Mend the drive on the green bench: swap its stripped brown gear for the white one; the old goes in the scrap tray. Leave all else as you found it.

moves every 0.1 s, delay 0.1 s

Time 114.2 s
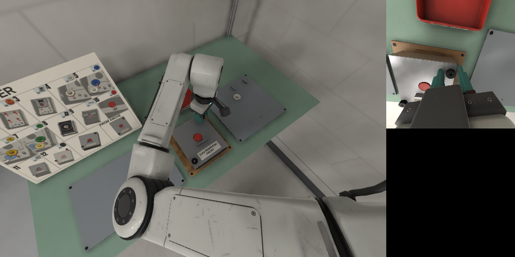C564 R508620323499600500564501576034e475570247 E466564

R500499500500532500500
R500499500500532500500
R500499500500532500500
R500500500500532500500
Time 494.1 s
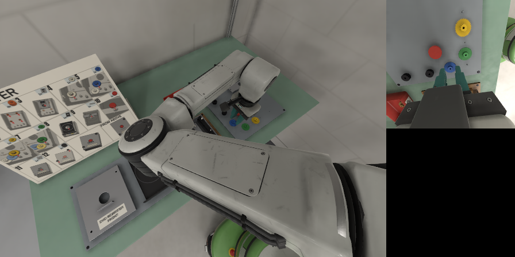C564 R543625322500600500555500416024e477562273 E466564

R500501500
hold
hold
R500501500
R500503500
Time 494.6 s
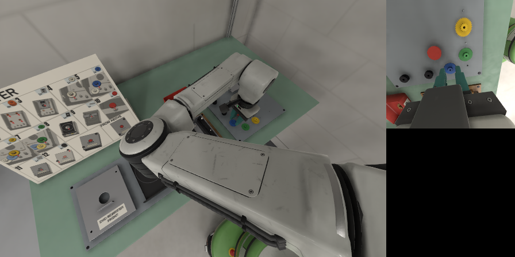C564 R543626322500600500555501416024e477563272 E466564

R500504501
R500504501
R500504500
R500504500
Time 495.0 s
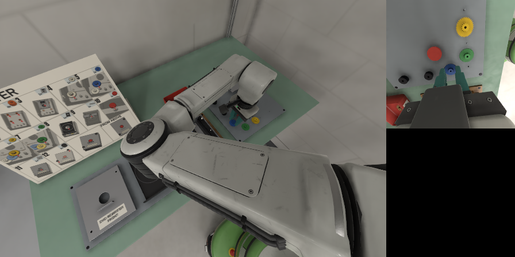C564 R543628322500600500555501416024e478563272 E466564

R500504500
R500504500
R500504500
hold
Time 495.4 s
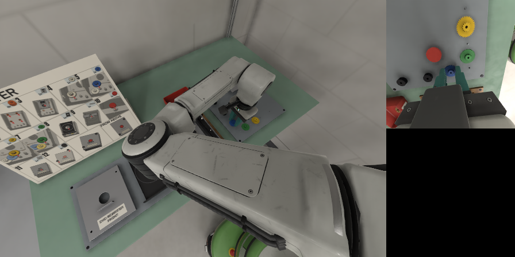C564 R543630323500600500555501416024e478564272 E466564

R500501500
R499501500
hold
R500501500
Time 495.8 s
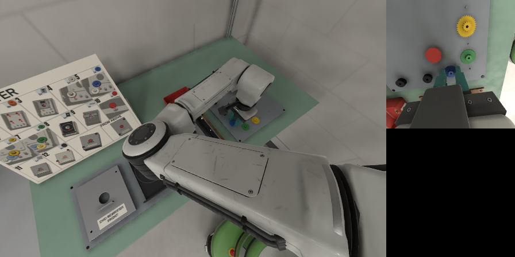C564 R543631323500600500555501416024e478564272 E466564

R500501500
R500502500
hold
hold
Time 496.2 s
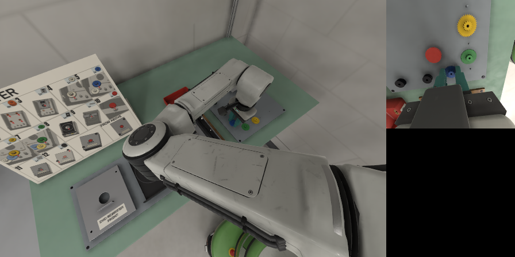C564 R543631323500600500555501416024e478565272 E466564

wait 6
R501500500
R501499500
hold
hold
hold
R500500500500500500494
hold
R500500500500500500494
hold
hold
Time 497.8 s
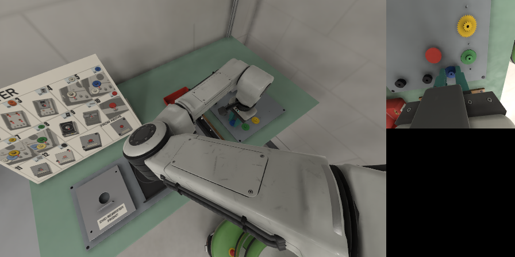C564 R543631323500600500555501416021e478565272 E466564

R500499500500500500494
hold
R500500500500500500494
R500500500500500500495
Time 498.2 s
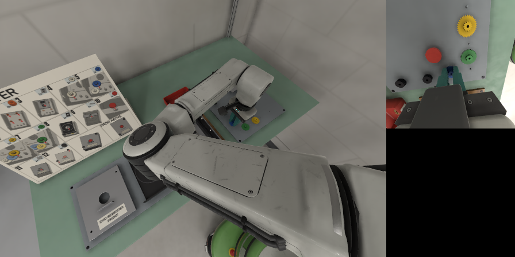C564 R543631323500600500555501416013e478565272 E466564

R500500500500500500495
hold
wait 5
R500496500
R500490500
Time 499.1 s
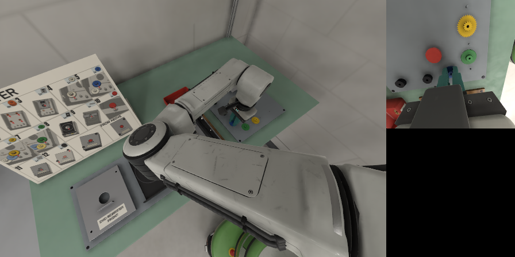C564 R543631323500600500555500416012e478565272 E466564

R500483500
R500479499
R498474496
R493473491
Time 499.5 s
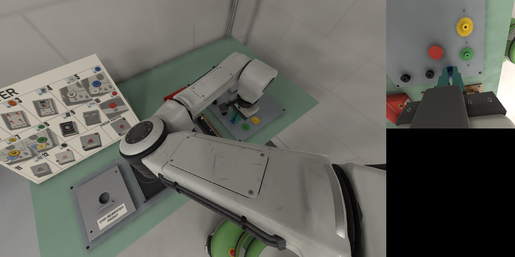C564 R543625323500600501555501416012e477562272 E466564

R483480481
R474490472
R469497467
R467499467
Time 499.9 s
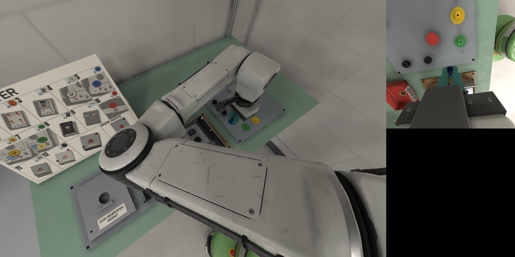C564 R537617316500600501555501416012e472558264 E466564

R467499467e486484449
R467499467
R469499468
R470499469
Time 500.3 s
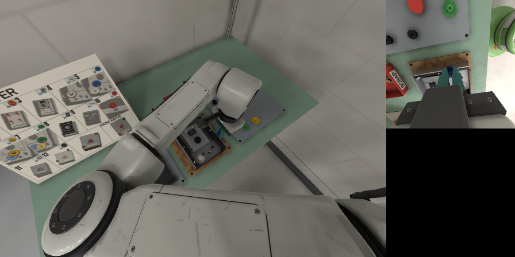C564 R523617302500600501555501416012e466552242 E466564

R472500472
R476503476
R483509484
R490515491
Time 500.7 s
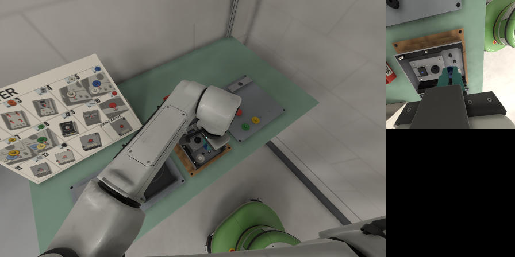C564 R511617290500600501555501416012e466546222 E466564

R496517496
R499516499
R500512501
R500508501
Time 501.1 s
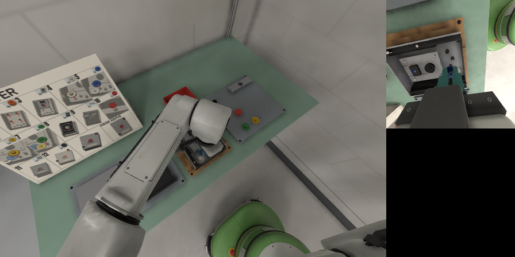C564 R508623288500600500555500416012e467548218 E466564

hold
hold
hold
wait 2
R501500500
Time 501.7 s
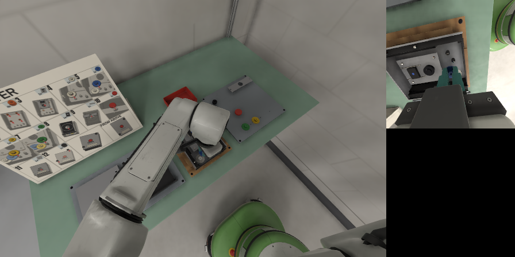C564 R508625288500600500555500416012e467549219 E466564

R501501500
R501502500
hold
R501501500
R501501500
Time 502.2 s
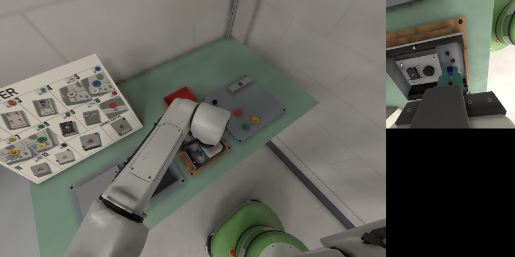C564 R509626288500600500555500416012e467550219 E466564

hold
R500501500
R500501500
R500501500
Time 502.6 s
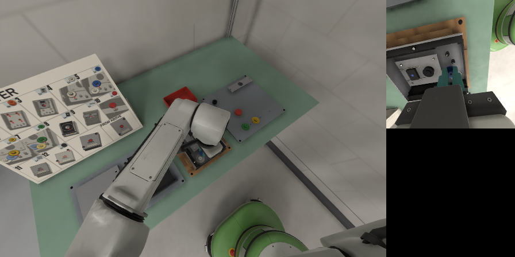C564 R509627288500600500555500416012e467550219 E466564

hold
R500501500
hold
R500501500
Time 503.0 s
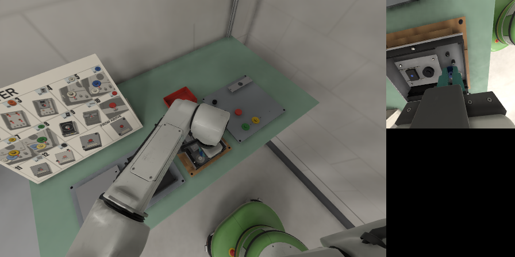C564 R509627288500600500555500416012e468550219 E466564

R500501500
hold
R501502500
hold
R500499500
R500498500
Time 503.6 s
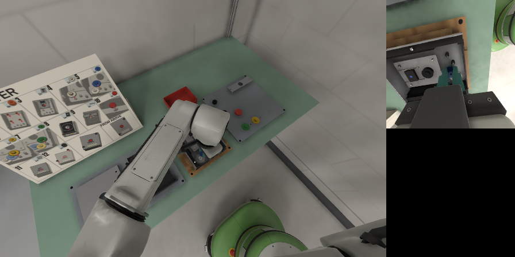C564 R509628288500600500555500416012e468551219 E466564

hold
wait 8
R500500499
hold
R500500500
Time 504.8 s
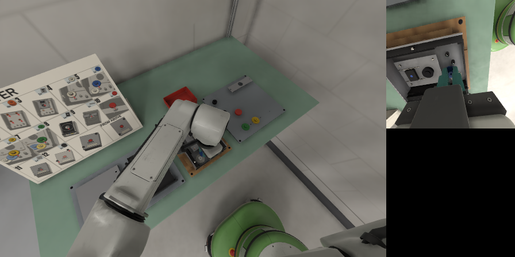C564 R509627288500600500555500416012e468550219 E466564

hold
R500501500
hold
R500501500
hold
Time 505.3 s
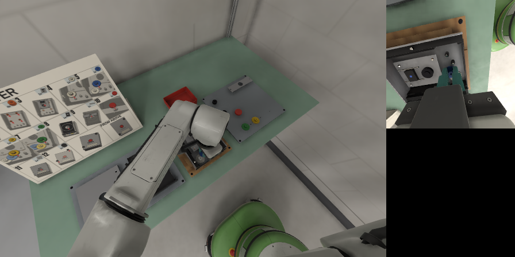C564 R509628288500600500555500416012e468551219 E466564

hold
R500500500
R500501500
hold
R500501500
R500501500
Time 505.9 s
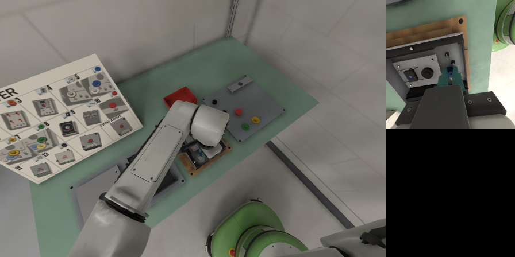C564 R509628288500600500555500416012e468551219 E466564

R500502500
hold
R500501500
R500501499
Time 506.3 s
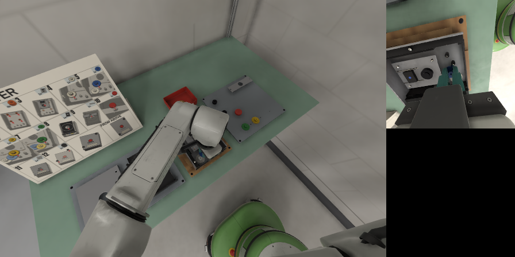C564 R509629288500600500555500416012e468551219 E466564

R500501500
R499501500
R499501500
hold
R499502500
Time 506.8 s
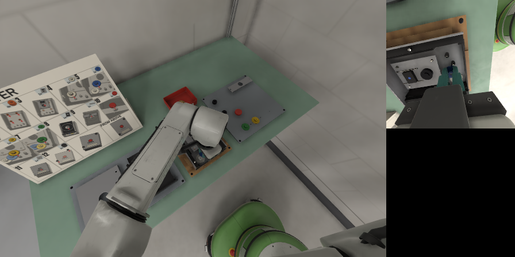C564 R509629288500600500555500416012e468551219 E466564

R500500500
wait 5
R499500500500500500515
R499499500500500500509
hold
hold
hold
hold
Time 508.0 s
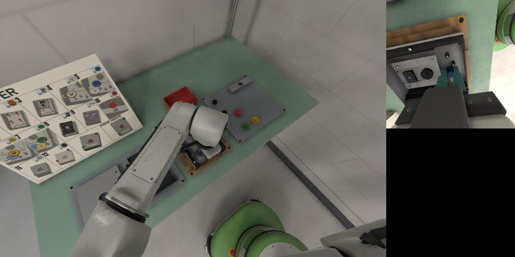C564 R508629288500600500555500416020e468551219 E466564

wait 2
R501496500
R501491500
R500484500
R501479501500500500505
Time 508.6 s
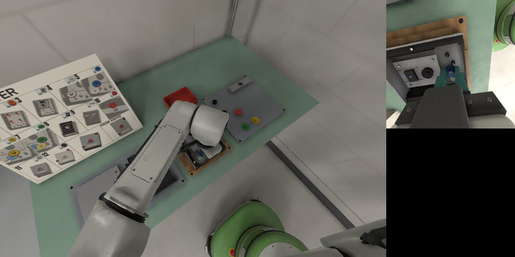C564 R509628288500600501555501416021e468550219 E466564

R507477505
R515478510
R526486516
R534494521500500500505
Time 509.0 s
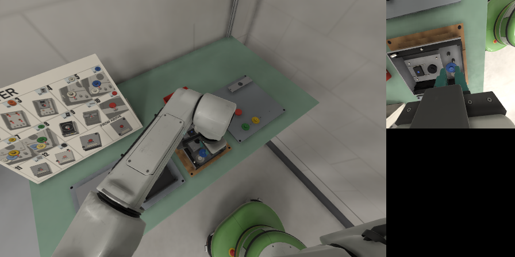C564 R511619290500600501555501416021e466547222 E466564

R539500524500500500497
R540501525
R540501526
R539500526500500500507
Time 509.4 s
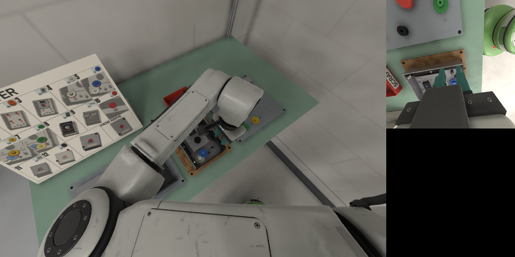C564 R527617299500600501555501416026e467555242 E466564

R539500525
R539500524
R539500524
R539500524
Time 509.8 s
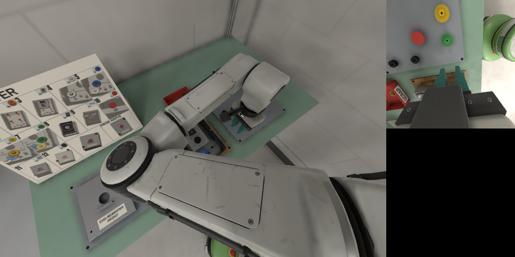C564 R543618310500600500555500416023e474562264 E466564

R538500524
R537500522
R533501520e525503536
R528503517
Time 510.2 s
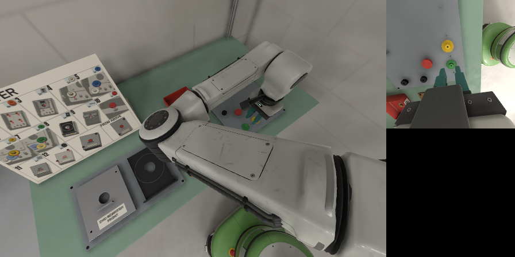C564 R559618320500600500555500416023e485567283 E466564

R520509513
R513515508
R506516504
R502514502
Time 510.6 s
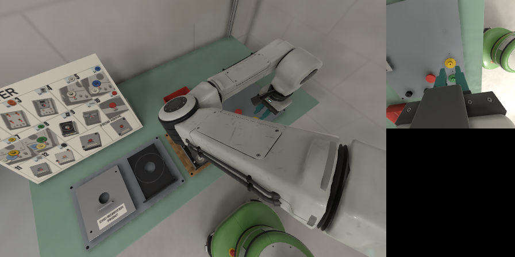C564 R568621325500600500555500416023e493568291 E466564

R500511501
R500508500
hold
hold
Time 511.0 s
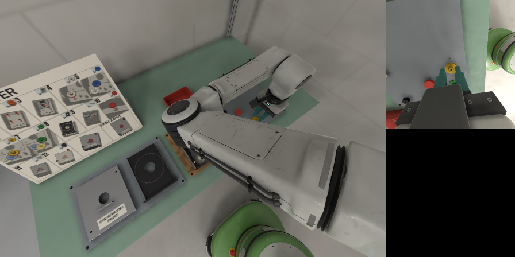C564 R569626326500600500555500416023e494570290 E466564

hold
R500500500
R500502500
R500503500
R500503500
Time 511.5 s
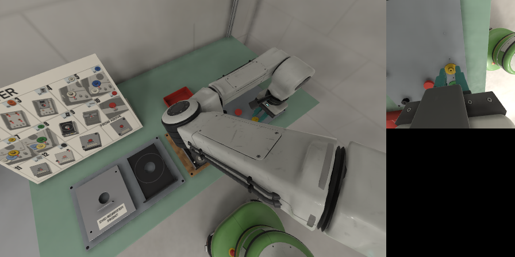C564 R569627326500600500555501416023e494571290 E466564

R500503500
R500504500
R500504500
R500504499
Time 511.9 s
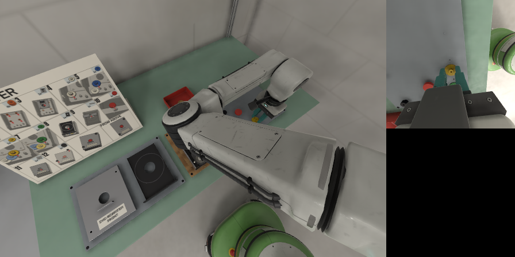C564 R568629326500600501555501416023e494571289 E466564

R500503499
hold
R500501500
hold
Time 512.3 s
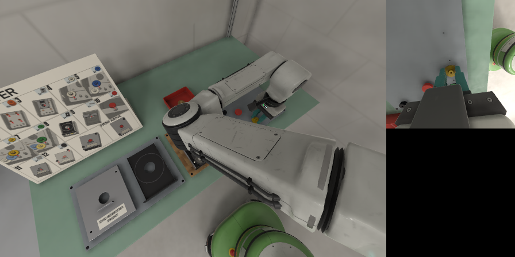C564 R568630326500600501555501416023e494572289 E466564

R500501500
hold
R500501500
R500501500
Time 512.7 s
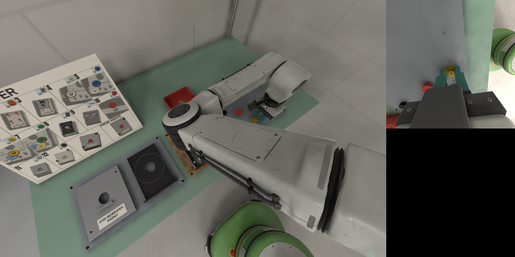C564 R568630326500600500555501416023e494572289 E466564

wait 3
R500500500500500500494
hold
R500500500500500500494
hold
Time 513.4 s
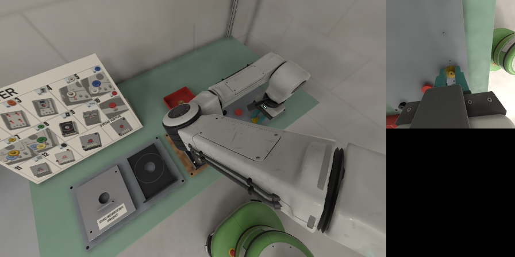C564 R568631326500600500555501416021e494572289 E466564

R500500500500500500494
hold
R501500499500500500494
hold
R500499500
R500499500500500500495
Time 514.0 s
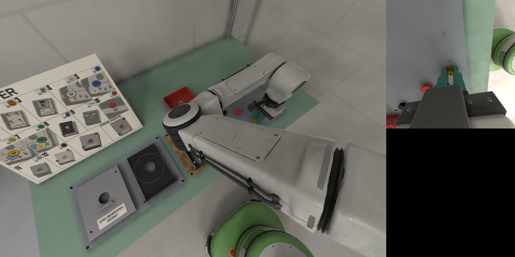C564 R569631325500600500555500416013e494572289 E466564

hold
R500500500
hold
hold
hold
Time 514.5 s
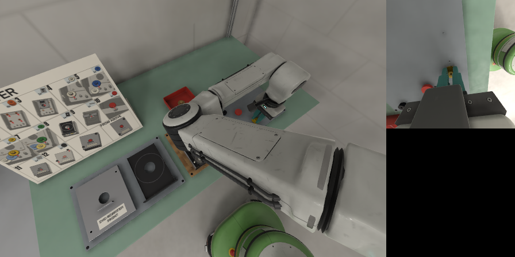C564 R568631326500600500555500416013e494572289 E466564

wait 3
R500495500
R500489500
R501482500
R500477499
